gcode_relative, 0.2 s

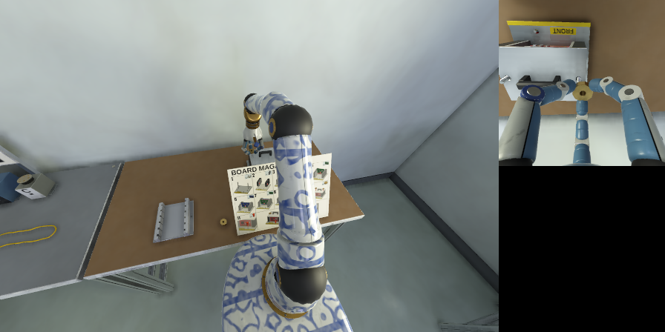R 616 -30 1007, 0 1 -100, 55 83 1, 24, tips 0 -18 146, 17 10 146, -18 11 146. Base. Camera 16 131 1595, 64 -16 -75, -24 -97 0

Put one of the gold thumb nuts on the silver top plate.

G91 G1 X3.2 Y-8.2 Z-1.4 A0.1 B0.1 C0.7 S8.8
